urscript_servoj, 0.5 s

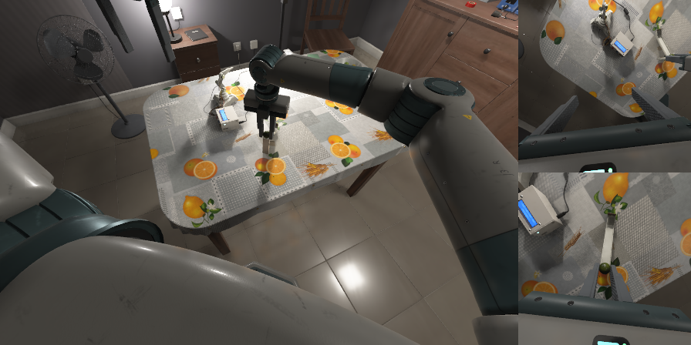R joints 85 -7 -92 75 -101 86 -101, 597 182 107, 10 1 -99, 7 -100 0, 26. L joints -26 125 25 94 121 -83 17, 544 512 353, 0 0 -100, 0 -100 0, 128. Torso joints 656. Camera 121 29 618, 51 19 -84, 36 -93 0
servoj([1.4817, -0.1289, -1.5994, 1.3044, -1.7543, 1.5061, -1.7683]) # right
rq_move(204) # right
servoj([-0.4505, 2.1851, 0.4281, 1.6360, 2.1113, -1.4440, 0.3001]) # left
rq_move(0) # left
set_torso([0.656])

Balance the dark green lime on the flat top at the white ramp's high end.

servoj([1.4808, -0.1266, -1.6009, 1.3137, -1.7624, 1.5033, -1.7604]) # right
rq_move(152) # right
